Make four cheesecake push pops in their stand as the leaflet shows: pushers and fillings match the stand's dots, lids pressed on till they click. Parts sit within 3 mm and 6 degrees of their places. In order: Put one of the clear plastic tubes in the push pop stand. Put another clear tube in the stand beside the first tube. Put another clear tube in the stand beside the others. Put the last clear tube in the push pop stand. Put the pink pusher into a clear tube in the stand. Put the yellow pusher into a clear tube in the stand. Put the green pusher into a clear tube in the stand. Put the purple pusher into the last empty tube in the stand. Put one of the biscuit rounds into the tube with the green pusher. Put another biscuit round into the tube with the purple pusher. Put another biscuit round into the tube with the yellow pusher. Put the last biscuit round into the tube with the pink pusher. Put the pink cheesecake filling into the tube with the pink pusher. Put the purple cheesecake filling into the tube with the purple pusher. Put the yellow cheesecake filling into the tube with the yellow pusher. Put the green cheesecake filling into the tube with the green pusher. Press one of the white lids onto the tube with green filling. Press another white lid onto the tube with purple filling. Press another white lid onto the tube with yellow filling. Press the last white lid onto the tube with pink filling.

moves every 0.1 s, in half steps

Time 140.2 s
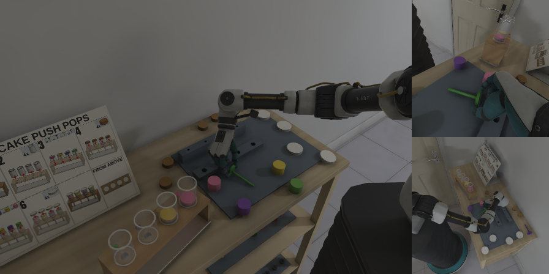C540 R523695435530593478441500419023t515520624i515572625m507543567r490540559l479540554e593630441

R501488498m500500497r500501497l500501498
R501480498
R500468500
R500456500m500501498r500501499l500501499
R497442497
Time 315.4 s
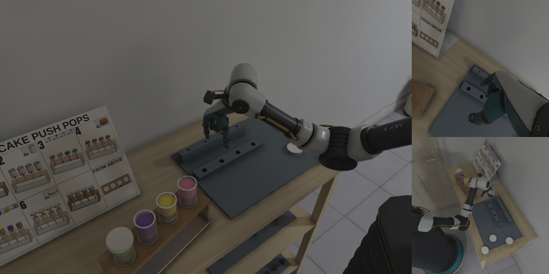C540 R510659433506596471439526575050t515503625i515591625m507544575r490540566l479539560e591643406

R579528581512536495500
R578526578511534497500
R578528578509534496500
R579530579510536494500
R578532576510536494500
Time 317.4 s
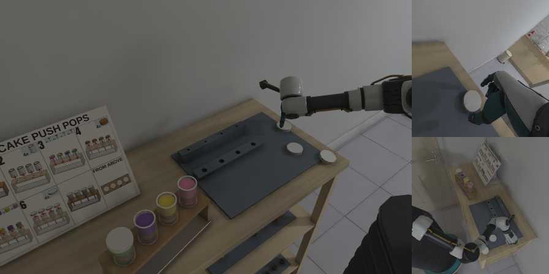C540 R580691502497600501550501586050t515503625i515591625m507544575r490540566l479539560e638621437

R502532499502502499500
R499524496
R499514496
R499506496
R499502496
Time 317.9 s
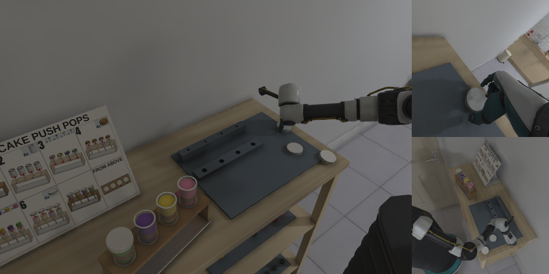C540 R580696501497600501551500586050t515503625i515591625m507544575r490540566l479539560e635628433

hold
R500498500
hold
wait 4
R499496496
R497496495
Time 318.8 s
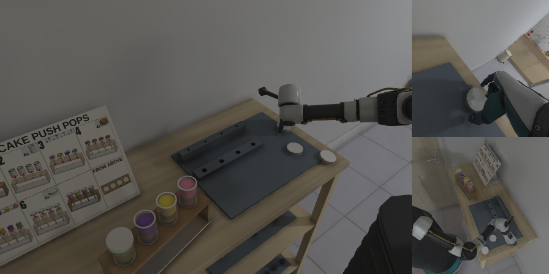C540 R580696501497600501551500586050t515503625i515591625m507544575r490540566l479539560e635629433

hold
R499496498
hold
hold
R499500498t500504500i500494500
R499502498
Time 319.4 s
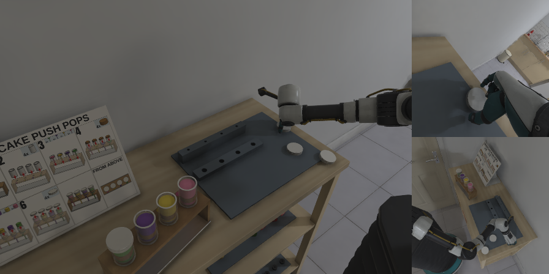C540 R580697501497600501551500586046t514505625i515587625m507544575r490540566l479539560e634629432

R499504498i500495500
R499502498t500504500i500495500
Ri500495500
Rt500503500i500495500
Rt500503500i500495500
Rt500503500i500495500
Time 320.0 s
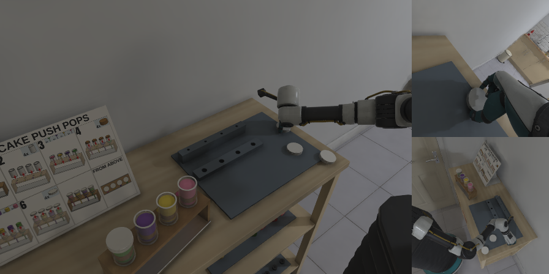C540 R580698501497600501551500586037t514509625i514579625m507544575r490540566l479539560e634630431

Rt501502500i501497500m500500499l500500499
Rt501506500i501494500m500500497r500500498l500500498
Rt501507500r500500497l500500497
Rt500508499i500493499m500500497
Rt500508499i500492499m500500497r500500497l501501497
Ri501492499m500500497r500500497
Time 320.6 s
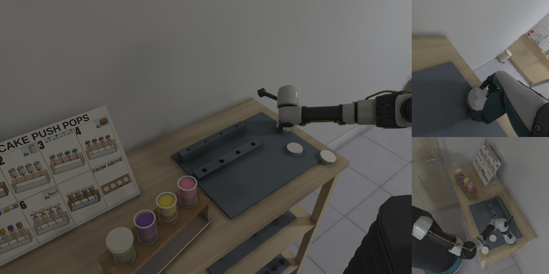C540 R580698501497600501551500586036t515510624i515578625m507544570r490540562l479539556e634630431

Rm500500497l500501498
Rm500500497r500500497l500500498
hold
R501492498m500500497r499501498l500501498
R501484498
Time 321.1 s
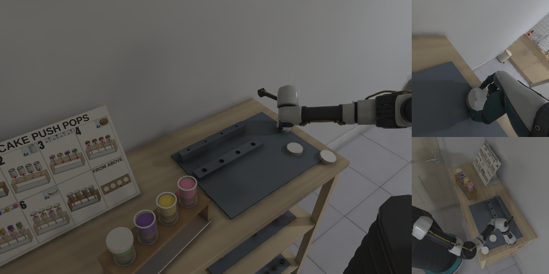C540 R580698501497600501551500586036t515510624i515578625m507544566r490541558l479540553e634630432

R499474496
R494466492498498499500
R485462487498492499500
R471462477496486499500
R460466466494480498500
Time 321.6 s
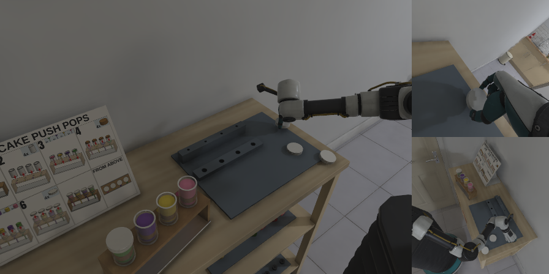C540 R577691499498600500547501588036t515510624i515578625m507544564r490541558l479541552e636625435

R451470455492476498500
R443470446492470498500
R435472438492466498500t501508500m500501500r500501499
R431470435492462498500
R428468432494460498500
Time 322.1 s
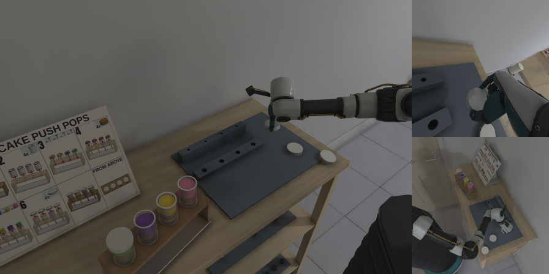C540 R564685488500600494526505596036t515510624i515578625m507544564r490542558l479541552e633627434

R428464432496460499500
R429464430496460501500
R427462429494460500500
R429460428496458501500
R428460423495458503500
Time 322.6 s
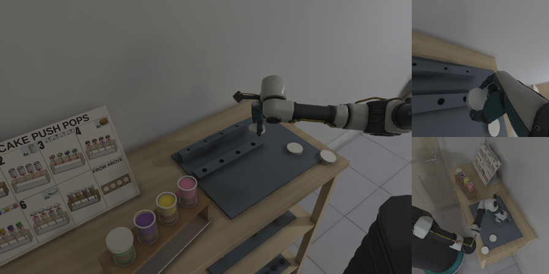C540 R547677471503600491492510599037t515510624i515578625m507545564r490542557l479541552e625636428

R428462423495460503500
R425464420493462504500
R421464419493462504500
R423466420492462506500
R425468418492462506500
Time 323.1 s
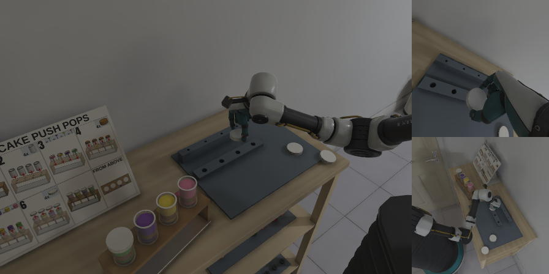C540 R526667451504599486456514589037t515510624i515578625m507545564r490542557l479541552e609644416

R430470416494462507500
R433466414496462507500
R433462412496462507500
R435458415495462509500
R437458415497460510500
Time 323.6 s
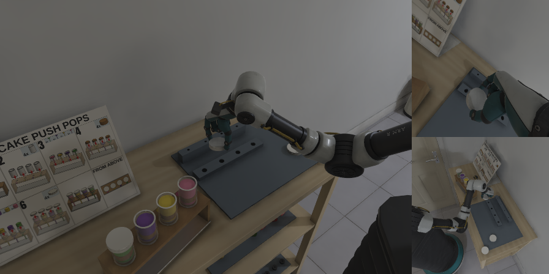C540 R509659430503599483430514570037t515510624i515578625m507545564r490542557l479541552e593647402

R439458416500460508500
R439460414500460508500
R437464414500460508500
R438470412500460508500
R440474412502460507500
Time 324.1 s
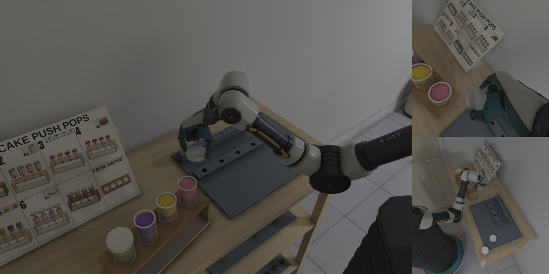C540 R493651410502599484410509542037t515510624i515578625m507545564r490542557l479541552e578644387

R440476410502460507500
R445478409503460505500
R446482406505460505500
R447484402507460506500
R449486400507460506500
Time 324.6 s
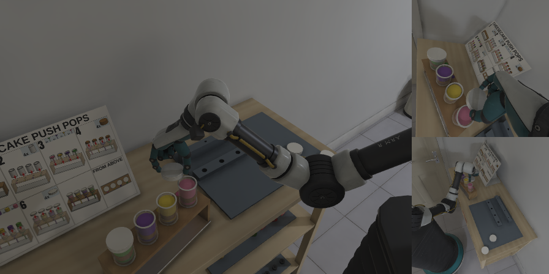C540 R479647388503599489400504509037t515510624i515578625m507545564r490542557l479541552e567638372

R455488404507462506500
R459492409507466506500
R465494417505468505500
R472500430505472504500
R480508440505476504500
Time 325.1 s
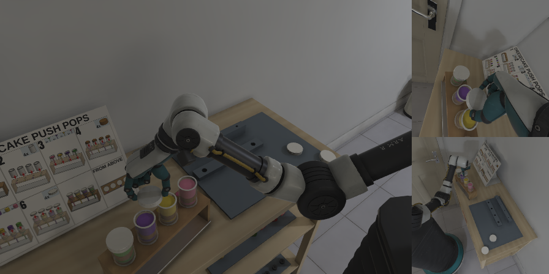C540 R468646367502600494402501480036t515510624i515578625m507545564r490542557l479541552e560630360

R486518454505484504500
R492524469501490504500
R499524483
R502522492500498500500
R503514497
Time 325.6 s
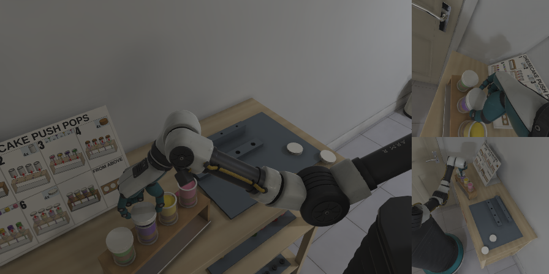C540 R466652361501600496404500472036t515510624i515578625m507545564r490542557l479541552e561631356

R503506497
hold
R501498498
hold
hold
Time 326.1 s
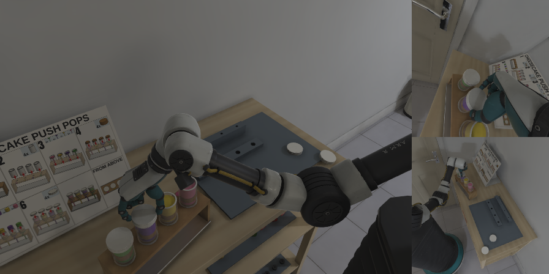C540 R466653361501600497404500472036t515510624i515578625m507545564r490542557l479541552e561631356

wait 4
R505498497
hold
hold
hold
R501498496501500502500
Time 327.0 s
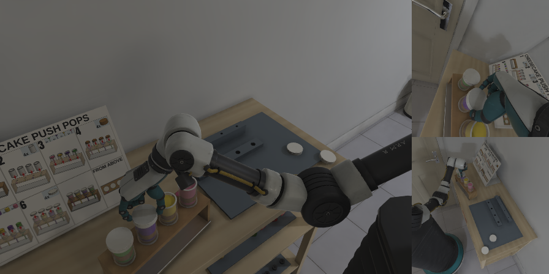C540 R466654361501600497404500472036t515510624i515578625m507545564r490542557l479541552e562631356

R501500496
R501502496501500502500
R501502498
R502504499
R502504499502500501500
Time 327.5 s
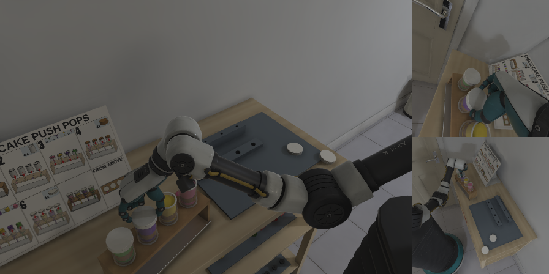C540 R466655361500600497404499472036t515510624i515578625m507545564r490542557l479541552e562632356

R502502499
R503500497
hold
R503498497
hold
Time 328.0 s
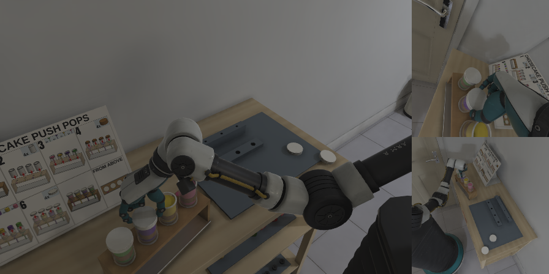C540 R466656361499600498404499472036t515510624i515578625m507545564r490542557l479541552e563632356

R502498499
hold
hold
Rt500515499i501485498m500500501r500500501
R501498498498500499500t501525497i502476495
R501500498t502530495i503471493m500500499r500501500
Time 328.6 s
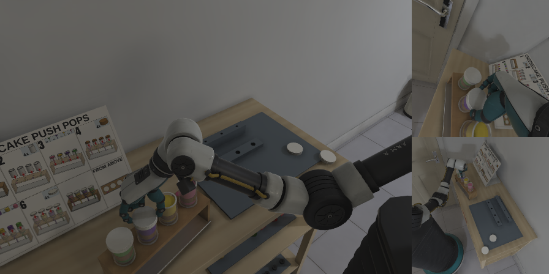C540 R466656361499600498404499472035t515511625i515577625m507545565r490542558l479541552e563632356

R501500498498500499500t503531494i504470492r500501498l500501499
R501500496496500499500t502531494
R501500496496500499500m500500499
R502500499
R502502499498500499500
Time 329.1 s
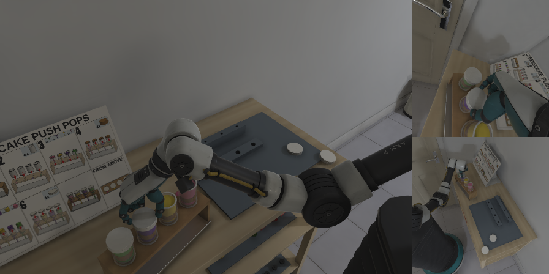C540 R466657361500600495404499472034t514512625i516577625m507545563r490543556l478542551e562632357

R502502499
R503502497
R503504497
R503506497
R503508497
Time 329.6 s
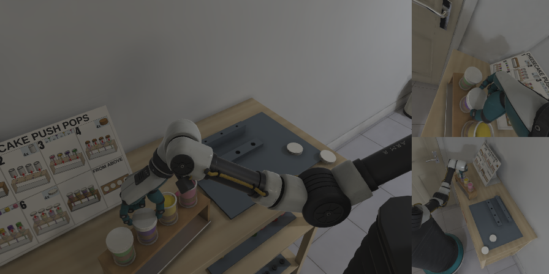C540 R466657361500600494404499472034t514512625i516577625m507545563r490543556l478542551e563633357

R503508497
R503510497t504530494
hold
R503510497
hold
R503510497
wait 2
R503506497
R503502497
R503498497
R503494497
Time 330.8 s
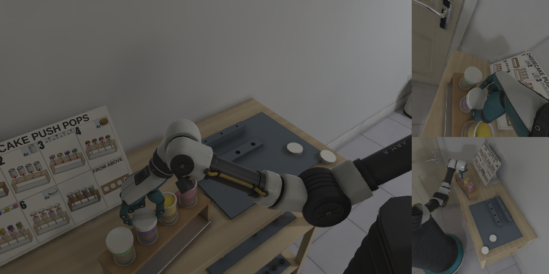C540 R466658361501600494404499472034t515512624i516577625m507545563r490543556l478542551e562632357

R501492496
R501490496
R499488496
R501488498
hold
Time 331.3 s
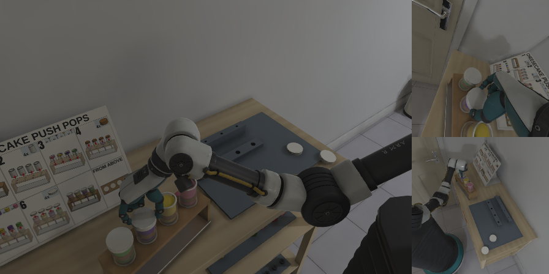C540 R466656361501600494404499472034t516512625i516577625m507545563r490543556l478542551e562632357

hold
hold
R501496498
R501498498
R502500499
R502502499
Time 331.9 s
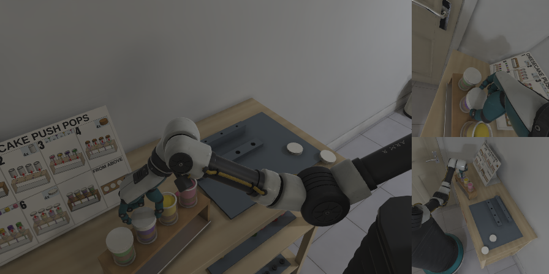C540 R465657361501600494404499472034t516512625i516577625m507545563r490543556l478542551e562632357

R502502499
R502502499
hold
hold
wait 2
Rt503523496i502477495
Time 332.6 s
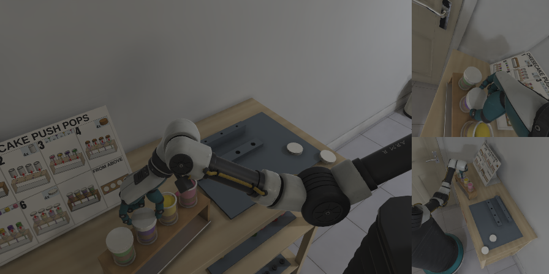C540 R465657361500600494404499472034t516512625i516577625m507545563r490543556l478542551e562632357

Rt501508499i500492499
Rt500499500i500501500
Rt499497500i500503500
Rt500495500i501505500
Rt500493500i500509500m500499505r500499502l501498502
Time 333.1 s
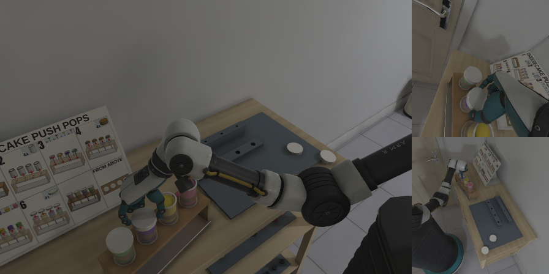C540 R466658361501600494404499472041t516507624i516582625m507545563r490543556l478542551e562632357

Rt500497500m500498507r500498506l501497503
Ri499503500m500499507r500499505l500498506
Rm500500506
Rt499501500r500500502l500500503
Rr500500502l501500502
Rt500501500r500500502
